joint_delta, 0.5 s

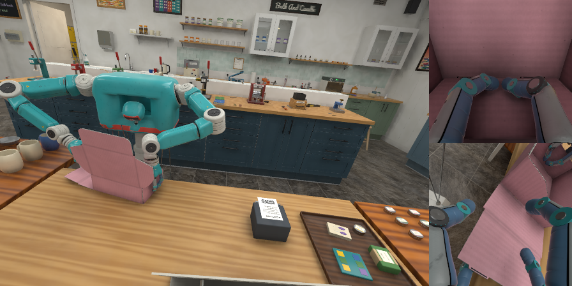R joints 48 76 -92 133 45 -4 96, 291 -152 856, 19 82 -54, 97 -22 0, 79, tips 0 -46 123, 46 0 123, 0 46 123, -47 0 123. L joints 69 49 -81 103 -103 75 -79, 431 191 829, 0 0 -100, -86 -52 0, 10, tips 0 11 122, 12 0 123, 0 -12 122, -12 0 122. Torso joints 450. Base. Camera 1126 427 1387, -91 2 -41, -2 100 9

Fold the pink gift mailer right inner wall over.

R785488265504542593538501t500500500i500500500m500501500r501500500 L498498499497501498498490t500482488i470499477m501529478r528499479 B500500500
